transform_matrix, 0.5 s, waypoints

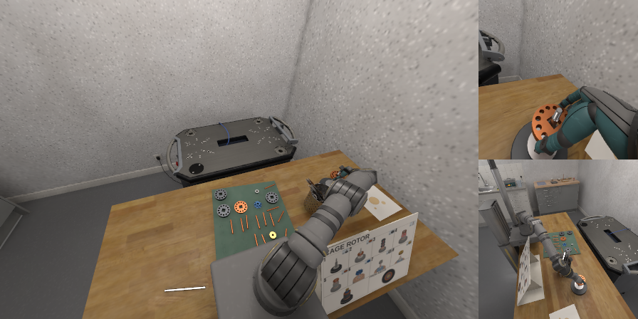R 395 -559 123, 39 20 -90, 47 -88 1, 44, tips 13 0 105, 12 77 107, 5 38 52. Base. Camera 17 133 817, 67 -21 -71, -30 -95 0
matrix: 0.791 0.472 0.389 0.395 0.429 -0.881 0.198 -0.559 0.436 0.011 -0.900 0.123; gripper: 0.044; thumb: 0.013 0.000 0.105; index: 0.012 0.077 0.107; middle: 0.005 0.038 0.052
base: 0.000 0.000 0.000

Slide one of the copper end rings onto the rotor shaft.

matrix: 0.801 0.444 0.400 0.395 0.396 -0.896 0.201 -0.558 0.448 -0.003 -0.894 0.113; gripper: 0.030; thumb: 0.014 0.021 0.105; index: 0.013 0.057 0.107
